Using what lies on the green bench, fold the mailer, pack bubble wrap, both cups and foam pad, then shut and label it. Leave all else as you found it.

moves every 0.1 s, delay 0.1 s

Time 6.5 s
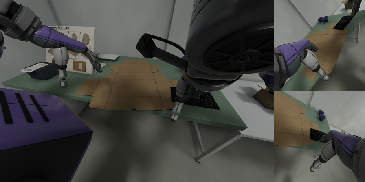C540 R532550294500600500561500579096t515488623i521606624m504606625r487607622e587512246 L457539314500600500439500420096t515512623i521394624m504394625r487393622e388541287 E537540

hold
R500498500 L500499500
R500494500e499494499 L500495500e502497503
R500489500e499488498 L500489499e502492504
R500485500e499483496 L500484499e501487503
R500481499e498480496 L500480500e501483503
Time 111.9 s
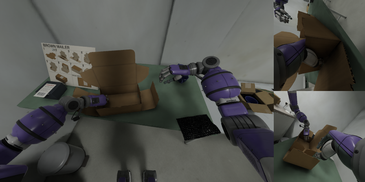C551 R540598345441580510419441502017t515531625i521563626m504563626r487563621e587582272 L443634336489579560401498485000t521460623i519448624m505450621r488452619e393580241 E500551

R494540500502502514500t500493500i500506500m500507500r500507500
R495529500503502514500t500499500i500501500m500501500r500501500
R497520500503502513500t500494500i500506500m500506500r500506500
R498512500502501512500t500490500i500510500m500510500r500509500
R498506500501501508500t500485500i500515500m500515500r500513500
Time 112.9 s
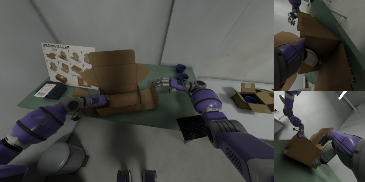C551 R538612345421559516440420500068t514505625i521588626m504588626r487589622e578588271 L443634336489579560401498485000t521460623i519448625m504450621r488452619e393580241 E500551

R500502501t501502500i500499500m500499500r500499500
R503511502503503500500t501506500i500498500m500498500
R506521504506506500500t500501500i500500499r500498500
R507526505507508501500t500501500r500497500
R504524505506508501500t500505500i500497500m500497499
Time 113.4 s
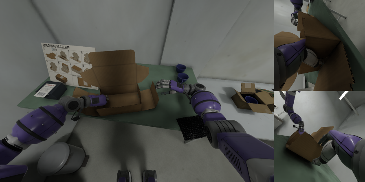C551 R540619346422557526440420499065t515507625i521588625m504587626r487587622e577588271 L443634336489579560401498485000t520460623i519448625m503450621r488452619e393580241 E500551

R491516501504506501500t500504500i500497501m500498500r500499500
R477507498502503502500t500499500i500499501m500501500r500501500e492512488
R469505496501501504500i500499500
R467505495500500505500t500500499i500501500m500499500r500497500
R469504495499500504500t500507500i500498500m500497500r500495500
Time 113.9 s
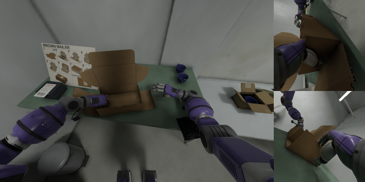C551 R529624345421551532445416499063t515509625i521588626m504586625r487586622e571593267 L443634336489579560401498485000t520460623i519448625m503450621r488452618e393580241 E500551

R475500496498499501500t500511499i500496500m500496499r500498500
R481495497498497498500t501511500i500494500m500496500 Lr501504498
R484489499497495495500i500494500m500497500r500498500
R483486499497494492500t505509500i500496500m500499500r500498500 Li501516492m502511492r501501500
R481485498497494491500t505503500i500498500m500503500r500501500
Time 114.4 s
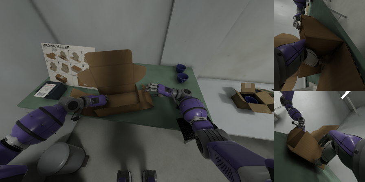C551 R521621345422557527441419500059t510509624i521586626m505581625r487583622e569595265 L443634336489578561401498484000t521460623i519448625m503451621r489454617e393580240 E500551

R480486497497494491500t506499500i500500499m499505500r500504500
R479487497497494491500t507500500i500502499r500505500 Lt500476489i503513494r500499501
R476489497498496489500t509503501i500502500m500503500
R476492497499497489500t510506501 Lt501476489i502515493r499497502
R483497497499498494500t511508501e501498502 Li499518491
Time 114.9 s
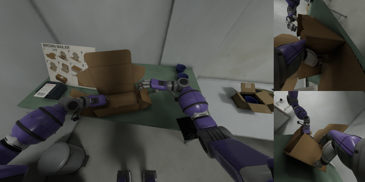C551 R512614343435573520425434497070t509501623i521586625m504586625r487587622e572594266 L442634336489578561401498484000t522460623i521448625m504452620r489454619e393580240 E500551

Rt508508501i500498500m500499500e500499501 Li498519490m501509493r499499501
Rt506515501i500493500m500496500 Li497520489
Rt507523500i500488499m500494499r500496500 Li498518490r500501500
Rt506519501i500491500m500496500r500493500 Lt499475488i500516492
R494505499t507516501i500498500m499500500r500501500
